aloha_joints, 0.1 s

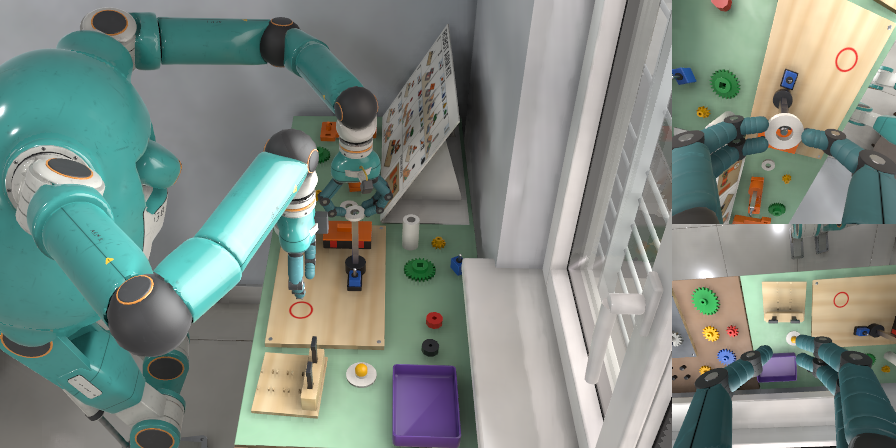R joints 84 85 -49 124 101 -96 -21, 397 -270 262, 0 0 -100, 13 99 0, 25, tips 0 -21 145, 12 21 146, -12 21 146. L joints 96 33 -67 84 -97 93 -101, 503 7 158, -2 -1 -100, -99 -14 2, 32, tips 0 26 130, 12 -23 130, -12 -23 130. Torso joints 437. Base. Camera 414 -1147 1114, 3 76 -65, 100 -7 -3
[1.684, 0.573, -1.174, 1.471, -1.688, 1.617, -1.767, 0.25, 0.000, 0.026, 0.130, 0.012, -0.023, 0.130, -0.012, -0.023, 0.130, 1.466, 1.484, -0.856, 2.166, 1.767, -1.678, -0.371, 0.20, 0.000, -0.021, 0.145, 0.012, 0.021, 0.146, -0.012, 0.021, 0.146, 0.437, 0.000, 0.000, 0.000]

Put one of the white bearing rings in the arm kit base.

[1.669, 0.565, -1.185, 1.463, -1.703, 1.598, -1.771, 0.14, 0.000, 0.023, 0.128, 0.012, -0.021, 0.129, -0.012, -0.020, 0.130, 1.466, 1.484, -0.856, 2.167, 1.767, -1.678, -0.372, 0.20, 0.000, -0.021, 0.145, 0.012, 0.021, 0.146, -0.012, 0.021, 0.146, 0.437, 0.000, 0.000, 0.000]
